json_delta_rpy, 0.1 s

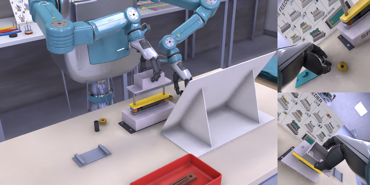R 424 0 189, 0 0 -100, 100 -1 0, 53, tips 15 9 124, 23 77 125, 7 77 125. L 369 209 30, 0 0 -100, -99 -14 0, 30, tips 15 -24 124, 24 -70 126, 7 -69 125. Base. Camera 1405 -694 713, -75 49 -44, 56 83 -3

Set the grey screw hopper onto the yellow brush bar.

{"right": {"position": {"x": 0.1, "y": -0.1, "z": -1.1}, "grip": 0.40}, "left": {"grip": 0.34}}
